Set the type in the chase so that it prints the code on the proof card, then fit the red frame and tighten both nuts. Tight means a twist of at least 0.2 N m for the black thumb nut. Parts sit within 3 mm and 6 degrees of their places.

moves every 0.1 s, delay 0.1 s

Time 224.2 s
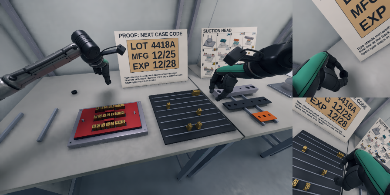C541 R562559322500600500495500600016t515525624i515568626m507544574r490540566l479539560e624535242 L455570355500600501521501402010t515470624i515436625m507455562r490457556l478458550e399542274

L538498457
L539499455
L540501454
L538502456e514501509
L537502460
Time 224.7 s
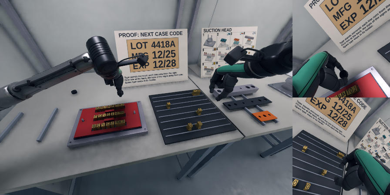C541 R562559322500600500495500600016t515525624i515568626m507544574r490540566l479539560e624535242 L475570333500600501521501402010t515470624i515436625m507455562r490457556l478458550e403544276

L532502465
L527503470e516497510
L520508478e510492507
L514511486e507495505
L507512493
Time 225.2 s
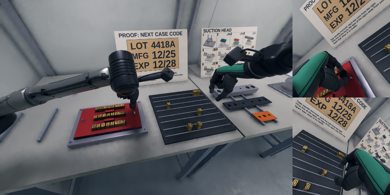C541 R562559322500600500495500600016t515525624i515568626m507544574r490540566l479539560e624535242 L487573319500600501521501402010t515470624i515436625m507455562r490457556l478458550e409543280

L502508498
L500504500
hold
hold
hold
L499500500t500484495
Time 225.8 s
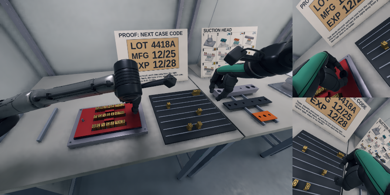C541 R562559322500600500495500600016t515525624i515568626m507544574r490540566l479539560e624535242 L488576319500600500521500402010t515470624i515436625m507455562r490457556l478458550e410544280

L499502500
L498503501
L498503501
L498502500
L499502500
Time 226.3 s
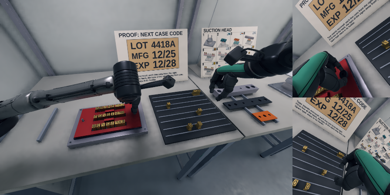C541 R562559322500600500495500600016t515525624i515568626m507544574r490540566l479539560e624535242 L487577319500600500521500402010t514470624i515436625m507455562r490457556l478458550e409544280

L499503500
L500504499
L500505499
L500505499
hold
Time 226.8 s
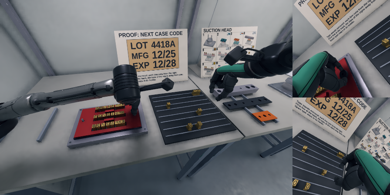C541 R562559322500600500495500600016t515525624i515568626m507544574r490540566l479539560e624535242 L487579319500600500521500402010t515470624i515436625m507455562r490457556l478458550e409545279

L499502499
hold
hold
L500500500500500500500
hold
hold
hold
L500500500
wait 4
Lt500493498i501508498
Lt500501500i500499500
hold
Lt500501500i500498500
Lt500502500i500498500
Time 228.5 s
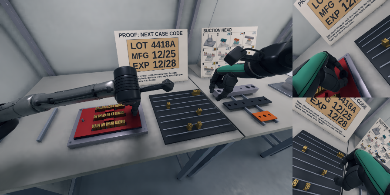C541 R562559322500600500495500600016t515525624i515568626m507544574r490540566l479539560e624535242 L487579319500600500521500402014t514472624i515433625m507455562r490457556l478458550e409545280

Lt500503500i500497500
Lt500509500i500492500m500501505r500501502l500501501
Lm500502507r500502506l501502505
Lm500502507r500502504l501503505
Lm500500506r500503504l501502505
Lt501501500m500499505r500502503l500500503
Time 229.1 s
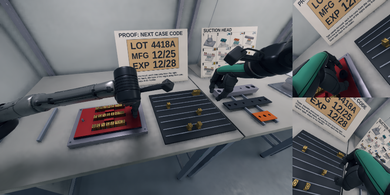C541 R562559322500600500495500600016t515525624i515568626m507544574r490540566l479539560e624535242 L487579319500600500521500402025t514481624i515425625m507458571r490460561l479461556e409545280

Lr500501503l500500503
L500497499
L500494499r500500502l500500502
L497487501r500500502
L493480503
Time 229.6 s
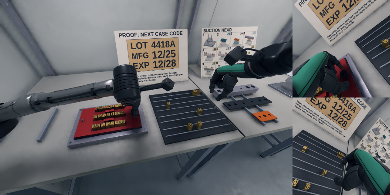C541 R562559322500600500495500600016t515525624i515568626m507544574r490540566l479539560e624535242 L487577319500600501521500402026t515481624i515425625m507456574r490461565l478461559e409545280

L482482509r500499501
L470490516
L459496522
L452498524e468495477
L450499523
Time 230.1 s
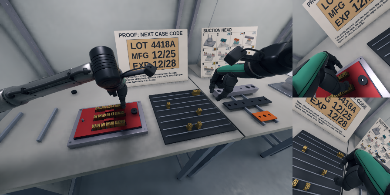C541 R562559322500600500495500600016t515525624i515568626m507544574r490540566l479539560e624535242 L471572327500600500521500402026t515481624i515425625m507456574r490460566l478461559e398542273

L451500522
L452500522
L452500523
L452499523
L452500523e486496482
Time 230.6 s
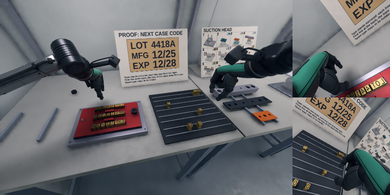C541 R562559322500600500495500600016t515525624i515568626m507544574r490540566l479539560e624535242 L446571339500600500521500402026t515481624i515425625m507456574r490460566l478461559e386541261

L452500523e488496484
L453500522e491494488
L454501522e493499490
L454500524e496499494
L453500524
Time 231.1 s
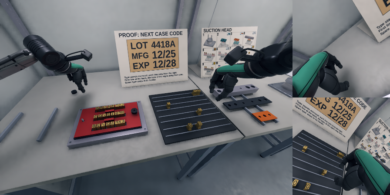C541 R562559322500600500495500600016t515525624i515568626m507544574r490540566l479539560e624535242 L422572351500600500521500402026t515481624i515425625m507456574r490460566l478461559e382540255

L451500523
L455506520
L463514517
L476520512
L488523507
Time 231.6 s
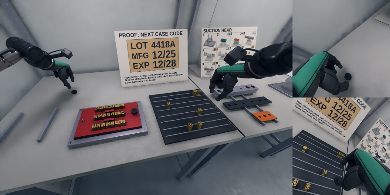C541 R562559322500600500495500600016t515525624i515568626m507544574r490540566l479539560e625535242 L401578361501600500521500402026t515481624i515425625m507456574r490460566l478461559e382541256

L496521503
L500514500
L501507499500500501500
hold
hold
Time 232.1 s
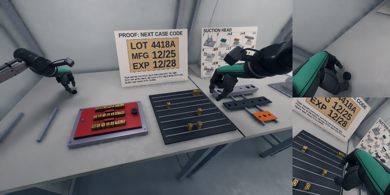C541 R562559322500600500495500600016t515525624i515568626m507544574r490540566l479539560e624535242 L400583361500600500521500402026t515481624i515425625m507456574r490460566l478461559e383543255

L500501500
L500507500
L500513499
L500513499
L500509500
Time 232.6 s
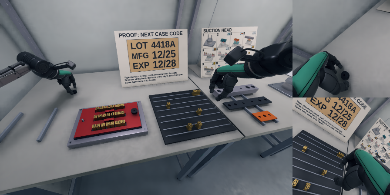C541 R562559322500600500495500600016t515525624i515568626m507544574r490540566l479539560e624535242 L400587361500600500521500402026t515481624i515425625m507456574r490460566l478461559e383544255

L500504500
hold
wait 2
Lt500496500i500505500
hold
Lt500496500i500505500
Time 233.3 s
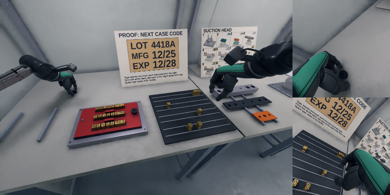C541 R562559322500600500495500600016t515525624i515568626m507544574r490540566l479539560e624535242 L400589361500600500521500402023t515480624i515427625m507456574r490460566l478461559e383545255

Lt500497500i500505500
Lt500497500i500505500
Lt500497500i500505500
Lt499497500i500505500
Lt499496500i500505500
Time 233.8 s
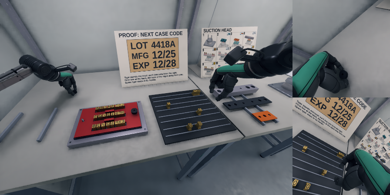C541 R562559322500600500495500600016t515525624i515568626m507544574r490540566l479539560e624535242 L400589361500600500521500402015t515475624i515434626m507456574r490460566l478461559e383545255

Lt500499500i500501500
Lt501495499i501506498
Lt502489497i502512496m500500497r500500497l501500498
Lt502485496i503516495
Lm500500497r500500497l501499497
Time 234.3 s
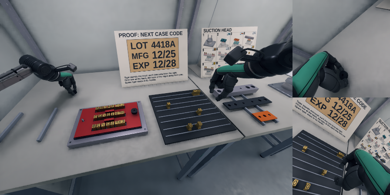C541 R562559322500600500495500600016t515525624i515568626m507544574r490540566l479539560e624535242 L400589361500600500521500402012t515473624i515437625m507456572r490460564l479461558e383545255

Lt501485496i502515495m500500497r500500497
Lt501484496m500500497r500500497l500500498
Lm500500497r500500497l500500498
Lt502487497i502512497m500500497r500500497l500500498
L499496500t502493499i501506499m500500497l500499498
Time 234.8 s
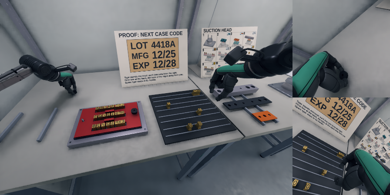C541 R562559322500600500495500600016t515525624i515568626m507544574r490540566l479539560e624535242 L400589361500600500521500402011t514473624i515438625m507456568r490460560l479460555e383545255

L499489500m500500497r500499498l500499498
L499480499i501507498m500500497l500499498e498491500
L498470499m500499498e499488502
L503464494r499499499e497488498
L512462483
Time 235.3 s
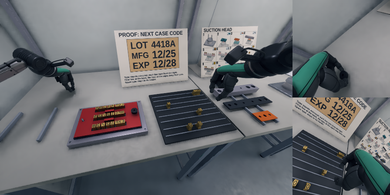C541 R562559322500600500495500600016t515525624i515568626m507544574r490540566l479539560e624535242 L400579361500600500521500402013t515474624i516437626m507456564r490459558l478459552e382540255

L522471470
L529482461t502490497i501509497r500498499
L533495455t502489497i501510497l500500499
L534500453t502487496i502512496
L534502453t501486496i502514496m500500499
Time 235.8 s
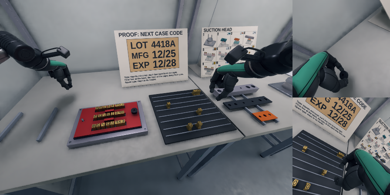C541 R562559322500600500495500600016t515525624i515568626m507544574r490540566l479539560e624535242 L413569344499600501521501402012t516473624i515437625m507455563r490457556l478458551e376538245

L536502454t501484496i502515495
L536502455i502516495
L536501456t502484496
L532501459e498495494
L527501464
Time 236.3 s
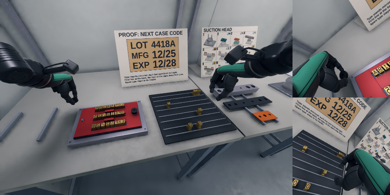C541 R562559322500600500495500600016t515525624i515568626m507544574r490540566l479539560e624535242 L431570321499600501521501402011t515473624i515437625m507455562r490457556l478459551e374536238

L520503471
L515510479
L509513488
L504512495t502489497i502511496r500500499
L501508498t501494498i501507498
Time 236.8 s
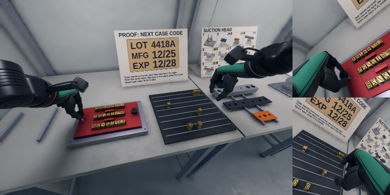C541 R562559322500600500495500600016t515525624i515568626m507544574r490540566l479539560e624535242 L439574310499600501521501402011t516473624i515437625m507455562r490457556l478459551e373537237

hold
Lm499500501r500500501
Lt501492499i501506499
hold
L500500500
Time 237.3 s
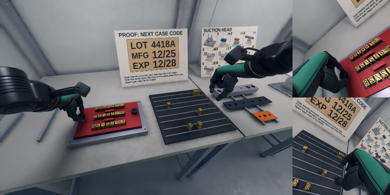C541 R562559322500600500495500600016t515525624i515568626m507544574r490540566l479539560e624535242 L439575309500600500521500402012t516473624i515437626m506455563r490457557l478459551e373537237

L500502499
L499503499t500494498i501508497l501500501
L498503500
L498503500
L498503500
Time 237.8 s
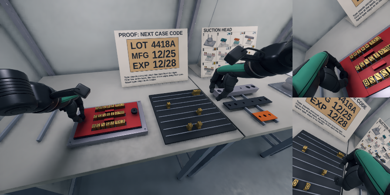C541 R562559322500600500495500600016t515525624i515568626m507544574r490540566l479539560e624535242 L438577309500600500521500402013t515474624i515437625m506455563r490457557l479459552e373537236

L499503500
L500503500
L500504499
L500505499
L499504499
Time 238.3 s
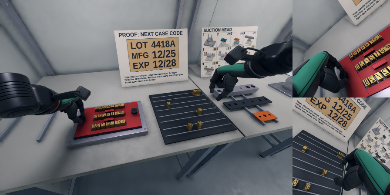C541 R562559322500600500495500600016t515525624i515568626m507544574r490540566l479539560e624535242 L438579309500600500521500402013t515474624i515437625m506455563r490457557l479459552e373537235

hold
Lt501491498i501508498
Lt501489498i501510498r500500499l500500499
Lt501488497i502512497
Lt501494499i501506499
Lt500501500i500500499r500500501l500500501
Lt500502500i500499500r500500501
Lt500502500i500499500
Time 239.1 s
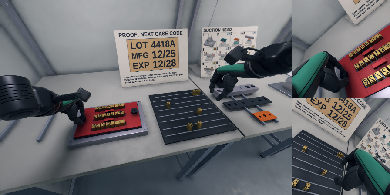C541 R562559322500600500495500600016t515525624i515568626m507544574r490540566l479539560e624535242 L438579309500600500521500402014t516474624i515435625m506455563r490457557l478459552e373537235

Lt500502500i500498500
Lt500503500i500497500
Lt499507500i499491500m500500502r500501502l500500501
Lt499506500m500501507r500502506l501503503
Li500494500m500502508l501502504
Lm500501507r500499504l500501502
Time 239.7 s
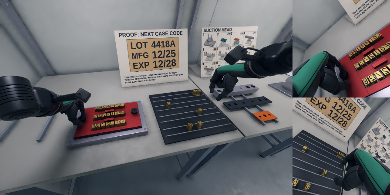C541 R562559322500600500495500600016t515525624i515568626m507544574r490540566l479539560e624535242 L438580309500600500521500402025t515481624i515427625m506456568r490459561l478460554e373537235

Li500499500m500500504r500500502l500500502
Lr500500502l500500502
L500498500m500500502
L501494500r500501501l500500502
L500486500r500501501
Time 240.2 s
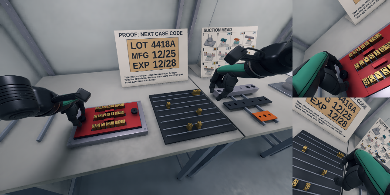C541 R562559322500600500495500600016t515525624i515568626m507544574r490540566l479539560e624535242 L438579309500600500521500402026t515482624i515425625m506457574r490459565l478461558e373537235

L498478502l501500502
L489476508
L477481517
L465487524
L459491527
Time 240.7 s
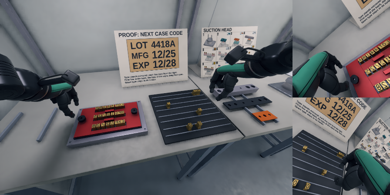C541 R562559322500600500495500600016t515525624i515568626m507544574r490540566l479539560e624535242 L430569315500600500521500402026t515482624i515425625m506457574r490460566l479461559e372535234

L456494527
L455495528
L455495527
L458495524
L464496520
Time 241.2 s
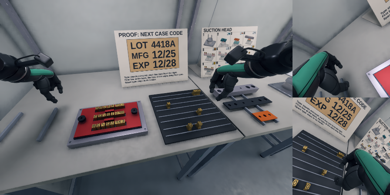C541 R562559322500600500495500600016t515525624i515568626m507544574r490540566l479539560e624535242 L407566329500600500521500402026t515482624i515425625m506457574r490460566l479461559e372534231

L472496518
L479497514
L486498510
L491499506
hold
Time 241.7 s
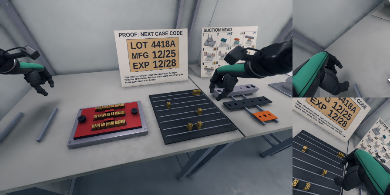C541 R562559322500600500495500600016t515525624i515568626m507544574r490540566l479539560e624535242 L397565335500600500521500402026t515482624i515425625m506457574r490460566l479461559e372535233

hold
hold
B499498504
B497492517
B495484535
B492476551
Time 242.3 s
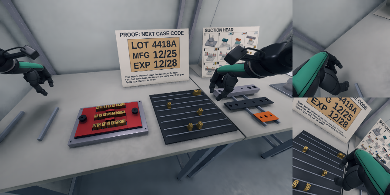C542 R562559322500600500495500600016t515525624i515568626m507544574r490540566l479539560e626535244 L397566336500600500521500402026t515482624i515425625m506457574r490460566l479461559e374535231

B491471561
B490468566
B491469565
B491473558
B493480544
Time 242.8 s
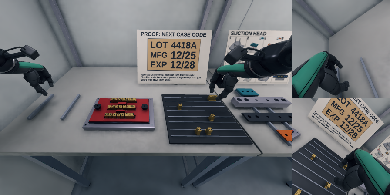C541 R562559322500600500495500600016t515525624i515568626m507544574r490540566l479539560e625535244 L397565336500600500521500402026t515482624i515425625m506457574r490460566l479461559e373535231

B496488525
hold
hold
hold
hold
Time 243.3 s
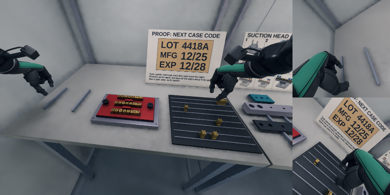C542 R562559322500600500495500600016t515525624i515568626m507544574r490540566l479539560e625535242 L397566336500600500521500402026t515482624i515425625m506457574r490460566l479461559e372535233

hold
hold
hold
hold
R492501501t500498500i500503500
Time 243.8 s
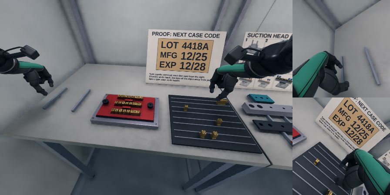C541 R562559322500600500495500600016t515525624i515568626m507544574r490540566l479539560e624535242 L397565336500600500521500402026t515482624i515425625m506457574r490460566l479461559e372535233

R484502502
R473504503500501500500i500502500
R464505505500502500500
R453507506500503500500
R447509506500504500500
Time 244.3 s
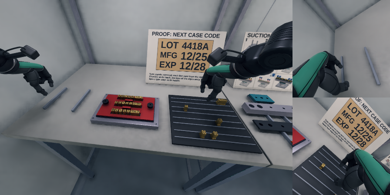C541 R550561323500600500497500600019t515523624i515571626m507544574r490540566l479539560e617542258 L397565336500600500521500402026t515482624i515425625m506457574r490460566l479461559e372535233

R444510507500505500500
R445511507501505500500e457511546
R445512506501505500500e455507541
R445511505500505500500
R450510504500504500500
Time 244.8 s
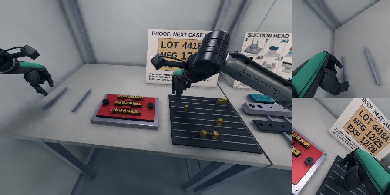C542 R521566327500600500506500600019t515523624i515571626m507544574r490540566l479539560e595548281 L397565336500600500521500402026t515482624i515425625m506457574r490460566l479461559e372535233

R457511503500503500500
R469514502501502500500
R479517501
R489516501
R495512500
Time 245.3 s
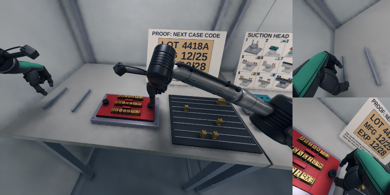C541 R504574328500600500510500600019t515523624i515571626m507544574r490540566l479539560e582551287 L397565336500600500521500402026t515482624i515425625m506457574r490460566l479461559e372535233

R499506500
hold
R500500500
hold
R500500499
R501503498
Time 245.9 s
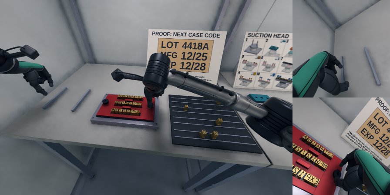C541 R503576328500600500510500600019t515523624i515571626m507544574r490540566l479539560e582552287 L397565336500600500521500402026t515482624i515425625m506457574r490460566l479461559e372535233

R502507497
R502509497
R501507498
R500504500
R500501500
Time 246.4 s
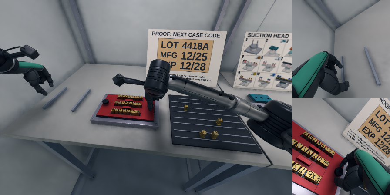C541 R504579327500600500510500600019t515523624i515571626m507544574r490540566l479539560e583554286 L397565336500600500521500402026t515482624i515425625m506457574r490460566l479461559e372535233

hold
hold
R501500503
R501501506
R498500508500501500500e498496502
R495500507
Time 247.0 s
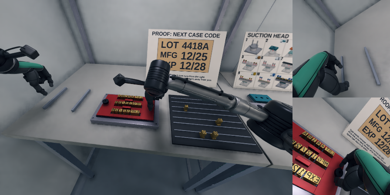C541 R504580329500600500510500600020t515522624i515571626m507544574r490540566l479539560e582553286 L397565336500600500521500402026t515482624i515425625m506457574r490460566l479461559e372535233

R493499507
R494499508
R497499509t502506500
R499500510t502509500
R502500510t501511499
